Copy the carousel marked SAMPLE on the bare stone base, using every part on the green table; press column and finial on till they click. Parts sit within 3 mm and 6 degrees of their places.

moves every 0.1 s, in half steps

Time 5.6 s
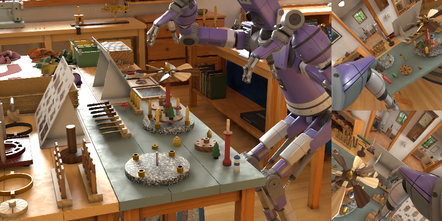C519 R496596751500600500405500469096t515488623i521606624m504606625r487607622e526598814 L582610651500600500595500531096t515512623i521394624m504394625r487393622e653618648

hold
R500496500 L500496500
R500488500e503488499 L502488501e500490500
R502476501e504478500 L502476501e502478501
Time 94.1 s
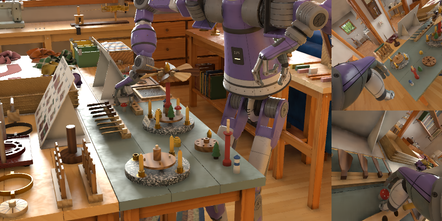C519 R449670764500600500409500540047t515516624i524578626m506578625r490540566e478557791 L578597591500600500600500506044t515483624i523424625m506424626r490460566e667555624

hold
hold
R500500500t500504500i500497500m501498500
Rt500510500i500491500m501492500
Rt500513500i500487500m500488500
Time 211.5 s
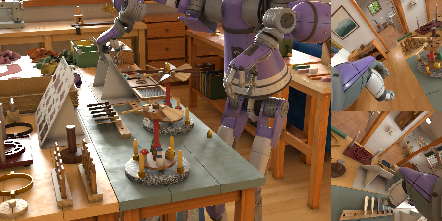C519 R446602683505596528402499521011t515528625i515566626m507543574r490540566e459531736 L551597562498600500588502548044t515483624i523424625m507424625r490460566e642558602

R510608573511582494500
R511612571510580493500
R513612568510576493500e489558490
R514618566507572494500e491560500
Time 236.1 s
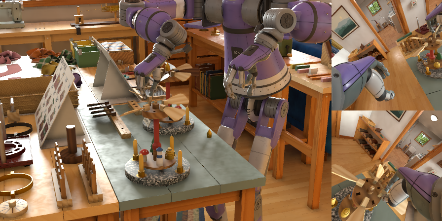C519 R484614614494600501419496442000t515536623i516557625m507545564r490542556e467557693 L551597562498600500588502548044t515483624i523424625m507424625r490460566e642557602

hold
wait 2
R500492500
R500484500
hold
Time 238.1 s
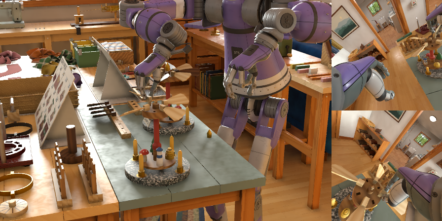C519 R484615614494600500419495442000t515536623i516557625m507545564r490542556e467558693 L551597562498600500588502548044t515483624i523424625m507424625r490460566e642557602

R500512500
R500512500
R500512500
R500512500
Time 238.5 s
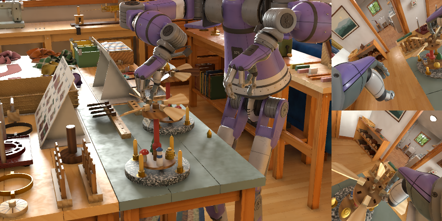C519 R484617614494600500419495442000t515536623i516557625m507545564r490542556e467559693 L551597562498600500588502548044t515483624i523424625m507424625r490460566e642557602

R500510500
R500504500
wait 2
Rt502512496i502487495
R500502500500502500500t501500500i500499500
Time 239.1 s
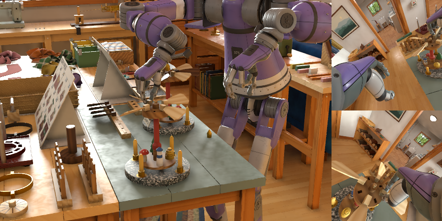C519 R484618614494600500419495442000t515535623i516557625m507545564r490542556e467560693 L551597562498600500588502548044t515483624i523424625m507424625r490460566e642557602

Rt500499500i500501500
Rt500499500i500502500
Rt500499500i500502500
Rt500498500i500502500
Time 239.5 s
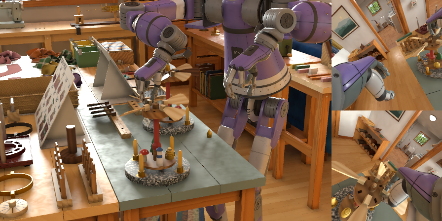C519 R484618614494600500418495443004t515533624i516560625m507545564r490542556e467560693 L551597562498600500588502548044t515483624i523424625m507424625r490460566e642557602

Rt500496500i499504500
R500488500i499503500m500500501
R500474500t500497500i499503500m500499505r500499505
R497460501i500502500m500499504e499474502
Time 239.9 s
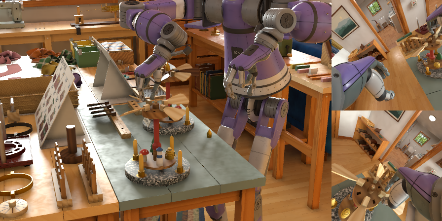C519 R484615615494600500418495443009t515529623i515564625m507544566r490542559e467559693 L551597562498600500588502548044t515483624i523424625m507424625r490460566e642557602

R497454503t500498501i500502501m500498505r500500506e495468506
R479442517501494498500i500501500m500498504r500499505
R457434535501488498500i500501500m500499504r500499504
R431432554497482497500r500499503
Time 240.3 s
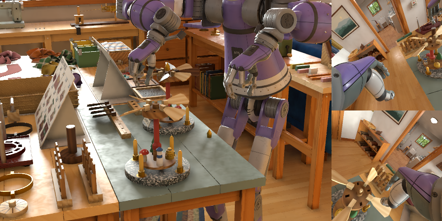C519 R478602619495600499422495438011t515528624i515566625m507542571r490540565e464552699 L551597562498600500588502548044t515483624i523424625m507424625r490460566e642557602

R413448568497478497500m500501502e455478620
R403464581498474495500e460490638
R405476586498472495500m499501502e472500641
R412490596496470494500e485508647
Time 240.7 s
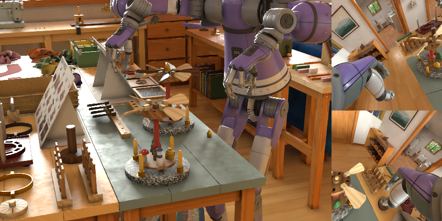C519 R458595636498600497435497424012t515528624i515566625m506543573r490540566e456550726 L551597562498600500588502548044t515483624i523424625m507424625r490460566e642557602

R420492602496468494500
R424500610496466494500
R434510613499466493500
R442516616499466493500
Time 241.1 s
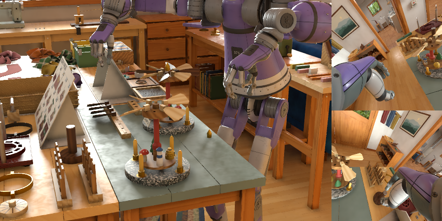C519 R444596659504600495455497411012t515528624i515566625m506543574r490540566e457553755 L551597562498600500588502548044t515483624i523424625m507424625r490460566e642557602

R449522615499464493500
R454532618499464493500
R463542617499464493500
R470552616501462494500
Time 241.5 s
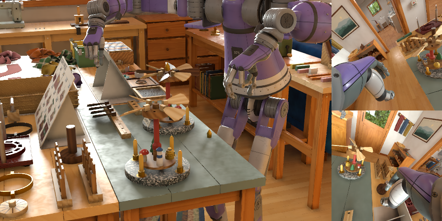C519 R435603684510599495478498402012t515528624i515566625m506543574r490540566e465556774 L551597562498600500588502548044t515483624i523424625m507424625r490460566e642557602

R479562612501462494500
R487572609502464492500
R494578603502466492500
R499584597503468495500
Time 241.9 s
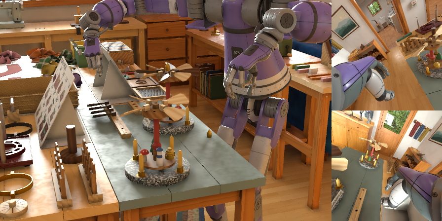C519 R433618706516599499503498400012t515528624i515566625m506543574r490540566e470557782 L551597562498600500588502548044t515483624i523424625m507424625r490460566e642557602

R503590594503468495500
R505594588503470495500
R505602584503472495500
R505604571503478497500
